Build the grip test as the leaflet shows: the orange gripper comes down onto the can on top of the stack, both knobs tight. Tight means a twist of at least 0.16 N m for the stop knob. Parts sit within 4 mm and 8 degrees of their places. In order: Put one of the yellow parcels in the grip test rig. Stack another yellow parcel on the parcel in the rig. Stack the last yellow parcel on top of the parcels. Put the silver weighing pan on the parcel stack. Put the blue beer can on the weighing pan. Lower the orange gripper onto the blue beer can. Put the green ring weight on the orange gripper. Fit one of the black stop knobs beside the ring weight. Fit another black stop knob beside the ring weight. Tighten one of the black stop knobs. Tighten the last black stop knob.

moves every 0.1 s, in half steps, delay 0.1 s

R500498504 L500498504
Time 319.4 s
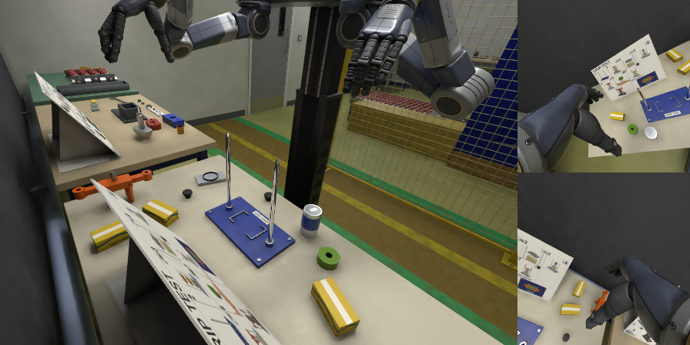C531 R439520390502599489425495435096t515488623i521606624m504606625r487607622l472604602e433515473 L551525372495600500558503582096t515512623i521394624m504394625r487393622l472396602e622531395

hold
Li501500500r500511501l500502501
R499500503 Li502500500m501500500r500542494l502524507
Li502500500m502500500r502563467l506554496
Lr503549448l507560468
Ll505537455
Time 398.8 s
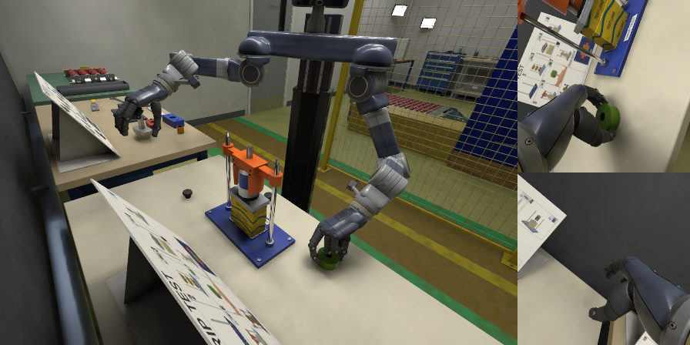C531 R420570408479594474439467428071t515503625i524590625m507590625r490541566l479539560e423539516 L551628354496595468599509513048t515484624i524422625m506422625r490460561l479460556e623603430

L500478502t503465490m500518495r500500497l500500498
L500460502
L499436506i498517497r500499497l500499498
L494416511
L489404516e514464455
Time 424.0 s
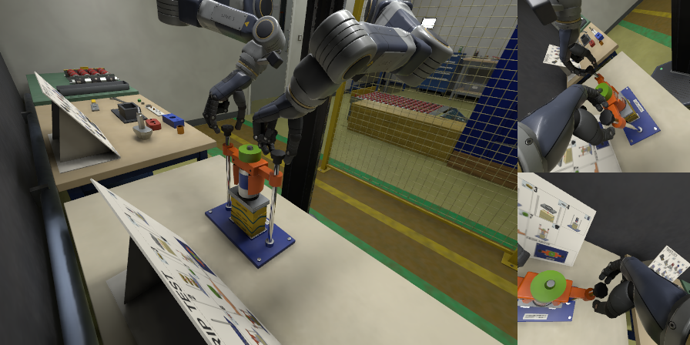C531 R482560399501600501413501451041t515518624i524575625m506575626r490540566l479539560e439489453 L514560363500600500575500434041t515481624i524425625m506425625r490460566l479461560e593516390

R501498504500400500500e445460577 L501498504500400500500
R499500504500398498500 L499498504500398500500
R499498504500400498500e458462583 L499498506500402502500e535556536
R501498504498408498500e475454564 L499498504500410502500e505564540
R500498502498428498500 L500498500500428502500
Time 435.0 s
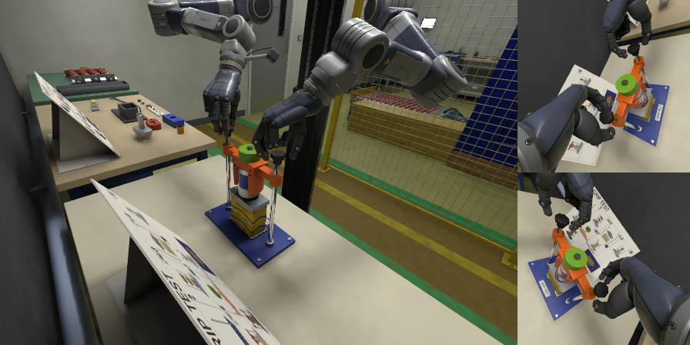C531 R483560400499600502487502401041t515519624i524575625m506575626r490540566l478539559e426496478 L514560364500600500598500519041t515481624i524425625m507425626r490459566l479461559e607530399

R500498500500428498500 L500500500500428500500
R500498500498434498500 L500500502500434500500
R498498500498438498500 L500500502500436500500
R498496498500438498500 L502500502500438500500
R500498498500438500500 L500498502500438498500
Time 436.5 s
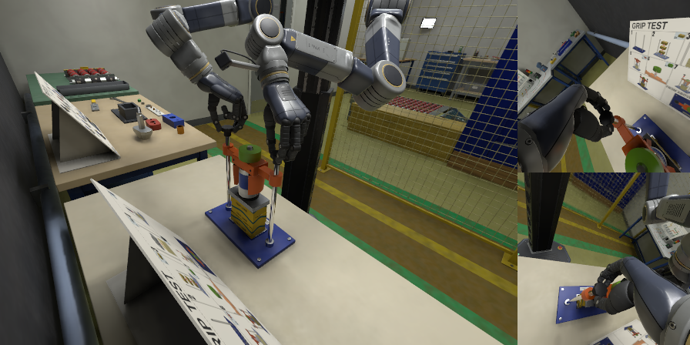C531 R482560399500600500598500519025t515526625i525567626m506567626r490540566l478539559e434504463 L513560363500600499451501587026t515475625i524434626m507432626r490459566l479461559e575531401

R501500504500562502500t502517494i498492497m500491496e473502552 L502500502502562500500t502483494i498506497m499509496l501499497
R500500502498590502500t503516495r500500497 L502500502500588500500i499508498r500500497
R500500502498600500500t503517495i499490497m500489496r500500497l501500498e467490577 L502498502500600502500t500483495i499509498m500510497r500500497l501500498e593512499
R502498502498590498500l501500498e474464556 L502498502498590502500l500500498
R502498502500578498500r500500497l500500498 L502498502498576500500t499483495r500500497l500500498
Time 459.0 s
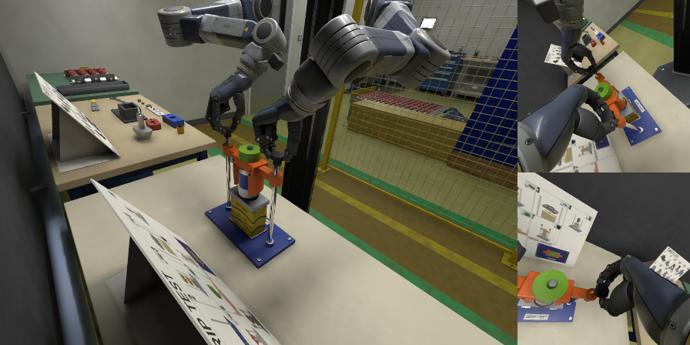C531 R483561398500600500407500462020t505529623i525562625m506566625r490543556l478542551e443505452 L513561363499600501565501424020t526471624i522433626m504438625r490457555l478458551e585514390

Rt524533486m499484493
R499498504 L503498504500500500500
hold
Rt522533485i495484493m500484493
hold
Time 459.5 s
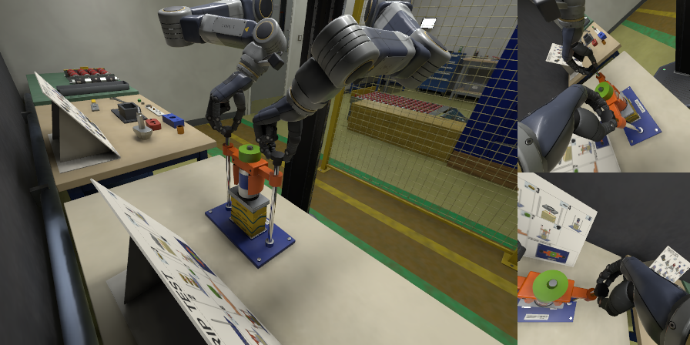C531 R483561399500600500407500463021t509528623i525562625m505567625r490543556l478542551e443505452 L513561363499600501566502425020t525471624i522433626m504438625r490457555l478458551e586514390

L501498504500500500500
hold
hold
Li499521493
Rt502521492i497486495 Lt488472489i499520493m501511495
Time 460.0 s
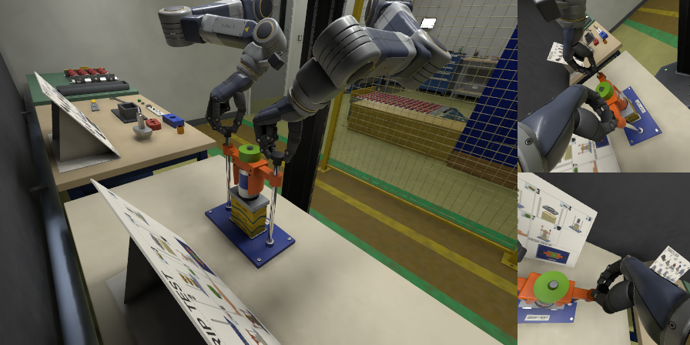C531 R482561398500600499407500464000t531552614i523558623m505563624r490543556l478542551e443505452 L513561363499600502567502426020t525471624i523433626m504438625r490457555l478458551e586514390

Rt496491505i500497499m500497498 Lt495488497i500509498m501505498
Rt494478510i502504502m500506502 Lt499500500i499500500m500499500
Rt495479508i501506501m500507502 Lt498501500i499498500m499498500
Rt494479507i501506501m500508502 Lt498502500i499497500m499496500
R506504511504498499500t494482505i500506500m500506500 Lt498503500i499496500m500496500
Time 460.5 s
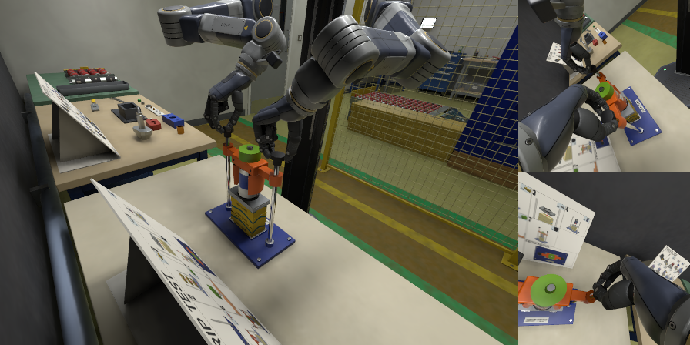C531 R482560398500600499406500465007t530543618i524564625m505568625r490543556l478542551e443505452 L513561363499600501567502425025t526473624i522431626m504436625r490457555l478458551e586514390

R504508509t491476506i500509500m500507500r500498502l500499501 Lt495508500i500493499m501490500r500501502l500501501
Rt486475505m501503500r500498506l501498505 Lt492507500i501496499m502491500r500502506l500501503
Rt487480502i500505500m501502500r500500505l500499504 Lt492504500m502494500r500501504l500501503
Rt493495500r500500503l501498504 Lt494501500i501500500r500502504l501502505
R500498502t498502500i500503500m500502500r500500502l501498503 Lt497502500i501498500m501498500r500501505l501501503
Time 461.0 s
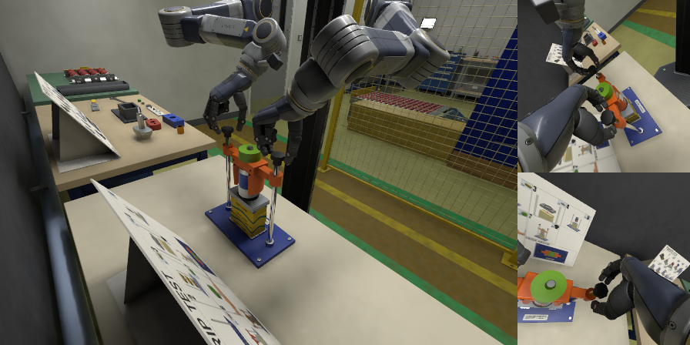C531 R482561399500600500407500464044t515514624i524573625m506574625r490541561l478540555e443505452 L513561363499600501566502425040t517481624i523426625m506426625r490459561l478460555e585514390

R499486504t500496500i500511500m500510500r500500502l501499504e496484499 L507488503498504498500t498510500i501490500m500490500l500500503
R495472507t500489500i500516500m500515500r500500502e491460497 L513472504498506498500t499515500i500485500m500485500r500499503l500500502
R480464522494498503500t500489500r500500502e472442515 L527462501496490503500r500500502
R459466540485496507500i500506500r500500502e457442540 L543462500496468509500r500500501l501500501
R441474555479494510500e442456570 L551472501495454515500i500499500l501500501
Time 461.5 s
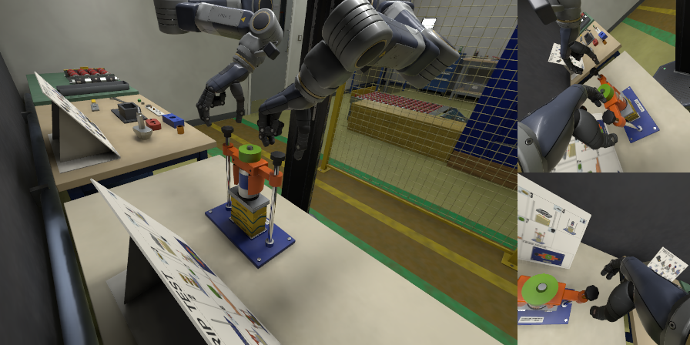C531 R477554403498600495407496463068t515505624i524589625m506589625r490541564l479539559e437495456 L518554362497600498573501432069t515495624i523411625m506411625r490460566l479461558e595515390

R433480565476490513500r500499501e441466588 L551482501493450518500
R431486565480490514500r500499501e446472595 L547490500495450515500
R433488559486490511500e458470595 L542492498494450513500
R447490546490492510500 L540494497496448513500
R463492533491494508500 L542496496498448513500
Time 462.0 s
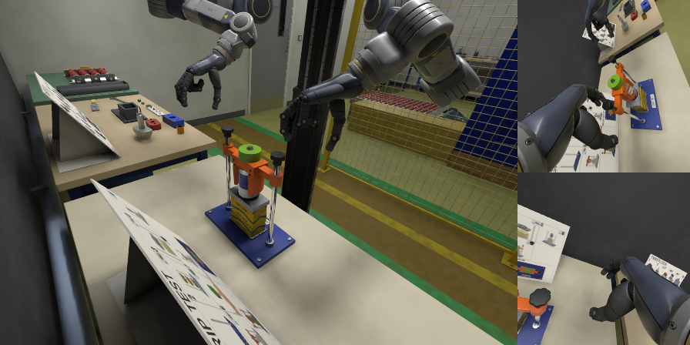C531 R459550418488597477412479457070t515504624i524589625m506589625r490540566l479539559e425486480 L530551361486598488596511474070t515496624i523411625m506411625r490460566l479461559e618529402

R481494520495496505500 L544496496498448511500
L544496496498448511500
R500500502 L544498496498448511500e530538555
R500500500 L544498494498448511500e524536555
L538498497496448509500
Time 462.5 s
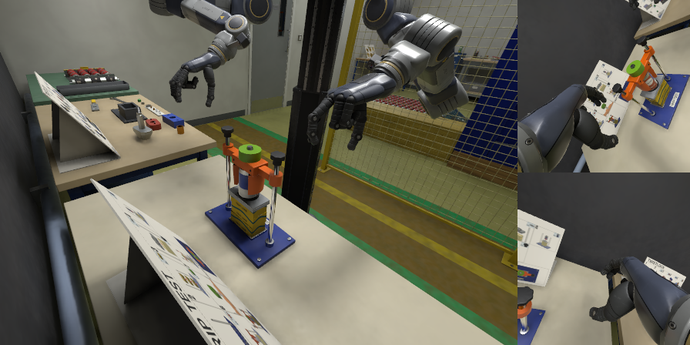C531 R457550420487596475414476455070t515504624i524589625m506589625r490540566l479539559e424485485 L542550359484596479595521523070t515496624i523411625m506411625r490460566l479461559e628540418

L532498498493448505500
L520498500494464503500
L509496503496486503500
L502500502
R500500502498500500500
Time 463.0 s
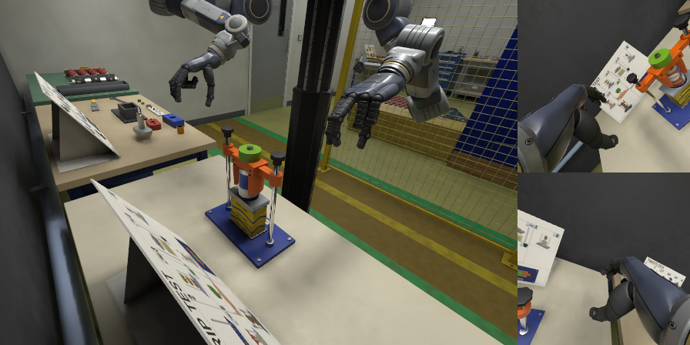C531 R456550420487596475414476456070t515504624i524589625m506589625r490540566l479539559e424485485 L547550358487595471585526546070t515496624i523411625m506411625r490460566l479461559e628547427

hold
hold
R502498502
hold
hold
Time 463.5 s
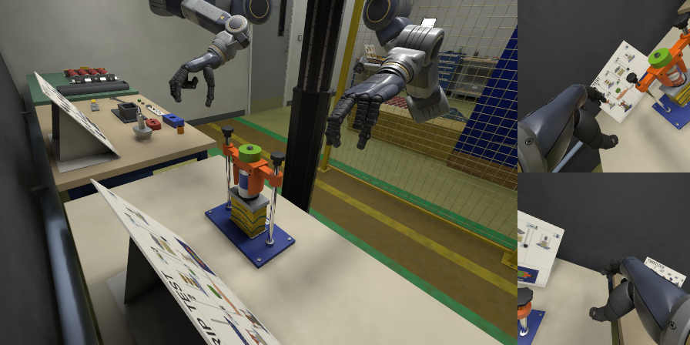C531 R456550420487596474414476456070t515504624i524589625m506589625r490540566l479539559e424485485 L547550358487595471585526546070t515496624i523411625m506411625r490460566l479461559e628547427

hold
hold
hold
hold
hold
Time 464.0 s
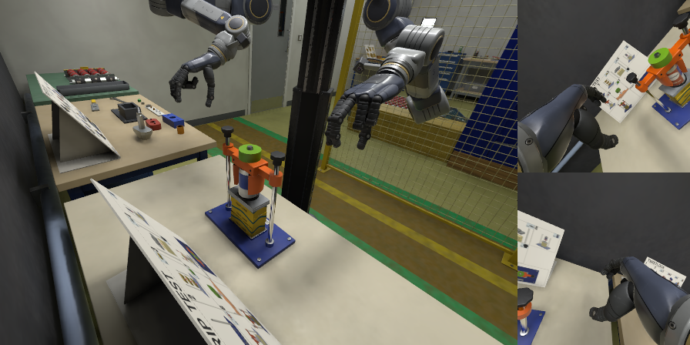C531 R456550420487596474414476456070t515504624i524589625m506589625r490540566l479539559e424485485 L547550358487595471585526546070t515496624i523411625m506411625r490460566l479461559e628547427

done
